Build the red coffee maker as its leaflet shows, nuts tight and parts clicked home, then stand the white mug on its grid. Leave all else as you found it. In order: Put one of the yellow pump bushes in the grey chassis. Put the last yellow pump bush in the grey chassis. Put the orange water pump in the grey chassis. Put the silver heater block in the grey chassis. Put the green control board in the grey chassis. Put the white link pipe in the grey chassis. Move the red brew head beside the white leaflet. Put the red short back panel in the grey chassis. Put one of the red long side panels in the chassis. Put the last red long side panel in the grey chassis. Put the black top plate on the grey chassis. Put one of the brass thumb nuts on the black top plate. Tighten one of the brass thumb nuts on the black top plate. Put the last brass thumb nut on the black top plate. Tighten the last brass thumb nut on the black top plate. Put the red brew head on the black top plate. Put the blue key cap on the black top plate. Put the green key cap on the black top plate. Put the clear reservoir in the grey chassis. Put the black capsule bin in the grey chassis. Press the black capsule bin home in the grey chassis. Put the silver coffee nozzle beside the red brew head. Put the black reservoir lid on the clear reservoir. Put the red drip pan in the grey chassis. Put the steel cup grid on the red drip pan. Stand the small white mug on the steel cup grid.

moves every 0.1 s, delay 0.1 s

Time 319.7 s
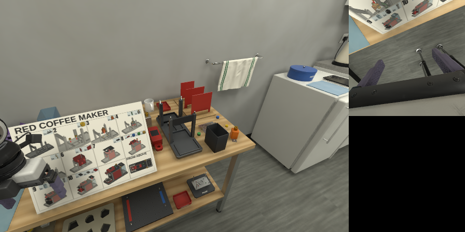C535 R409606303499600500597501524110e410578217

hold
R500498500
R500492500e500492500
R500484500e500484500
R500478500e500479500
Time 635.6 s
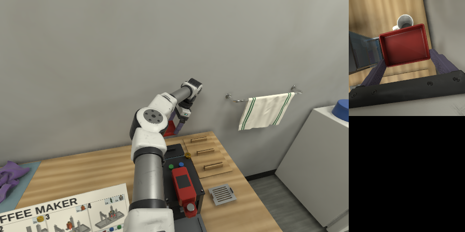C535 R497628408459591490475499597099e482569333

B493520500
B491526500
B490530500
B488534500
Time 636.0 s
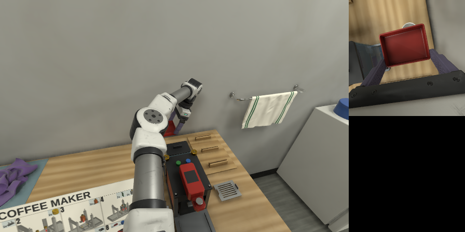C535 R497628408459591490475499597099e483569334

B487538500
B486540499
B486541499
B486540500
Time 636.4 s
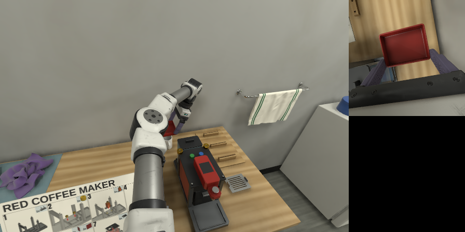C535 R497628408459591490475499597099e482569333

B487538500
B488535500
B489532500
B491527500
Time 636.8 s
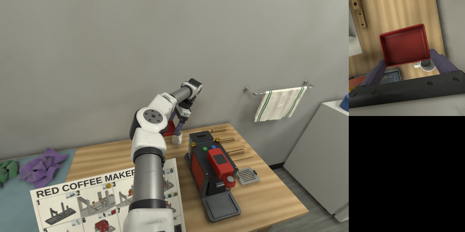C535 R497628408459591490475499597099e484569334

B493522500
B495516500
B497509500
hold
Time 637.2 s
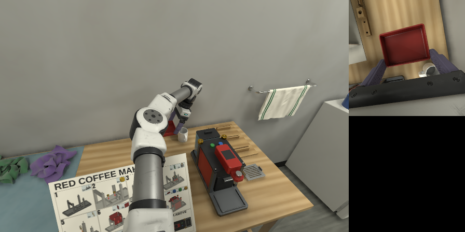C535 R497628408459591490475499597099e483569333

hold
R505488493500502500500
R511475483500505500500
R519475469500513500500
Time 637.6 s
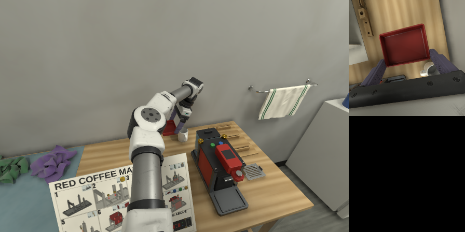C535 R498624406459591491477499597099e481567332

R527484459499520500500
R530489454499524500500
R531489452499524500500
R532489452499524500500
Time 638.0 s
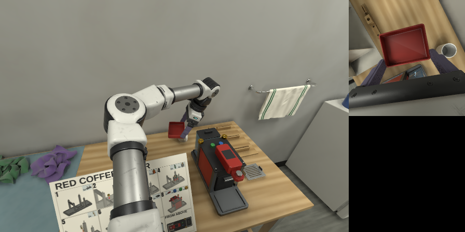C535 R510617389458590505507498600099e470555326

R533490452499525500500
R533490452499525500500e492491493
R533490452499525500500e493502498
R533490453499524500500e497500499
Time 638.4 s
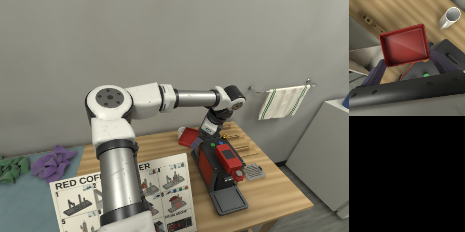C535 R524613368462590520543499590099e464548322

R534490453499524500500e504494499
R535489452499525500500
R535489452499525500500
R534489452499525500500
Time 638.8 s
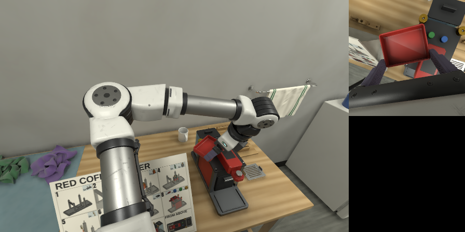C535 R540608345473590533576499565099e467545321

R535490452499525500500e518504508
R535490452500525500500e523513513
R534493453500524500500e528509512
R530506457499517500500
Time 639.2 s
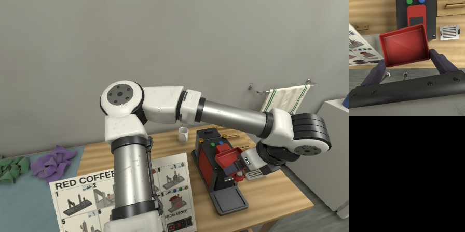C535 R553603327485590541593499537099e473547324

R525523463499509500500
R515542478
R505554493
R500559499
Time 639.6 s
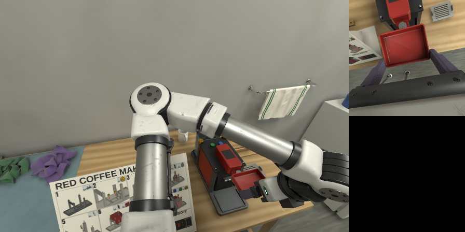C535 R562620315489590542597500525099e488552329

R499559499
R500559499
R500558501e512534509
R498552508
